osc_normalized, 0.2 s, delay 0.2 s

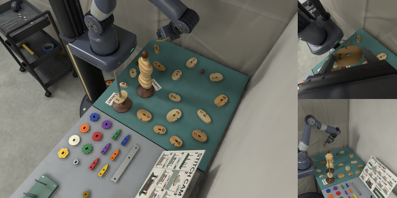R 360 98 308, -59 29 -76, 43 90 0, 85. Base. Camera 727 -592 986, -28 44 -85, 84 55 1

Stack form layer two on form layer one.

[-0.082, -0.330, 0.061, -0.003, -0.038, 0.131, -0.45, 0.000, 0.000, 0.000]
